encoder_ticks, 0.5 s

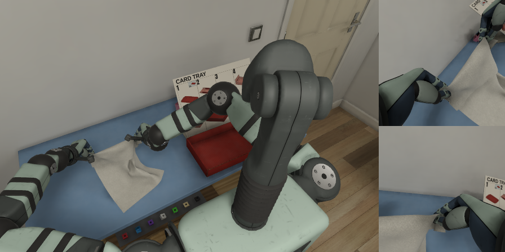R joints 114 -13 47 84 49 28 51, 606 77 169, 40 44 -80, 85 -51 14, 0, tips 13 33 105, 19 43 106, 4 39 106, -10 38 102. L joints 103 59 64 92 25 -3 -66, 604 255 166, 11 -29 -95, -94 27 -19, 0, tips 13 -34 104, 18 -43 106, 4 -38 105, -10 -38 102. Torso joints 834. Base. Camera -86 206 911, 62 -33 -71, -47 -88 0
3345,1903,2584,3002,2610,2366,2626,0,13,33,105,19,43,106,4,39,106,-10,38,102,3223,2715,2774,3090,2332,2013,1300,0,13,-34,104,18,-43,106,4,-38,105,-10,-38,102,834,0,0,2048

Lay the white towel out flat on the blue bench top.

3258,1886,2498,2822,2467,2326,2490,0,19,72,79,14,17,92,4,27,98,-10,39,102,3159,2592,2767,2901,2273,1974,1316,0,19,-72,79,15,-18,92,5,-27,98,-10,-38,102,834,0,0,2048
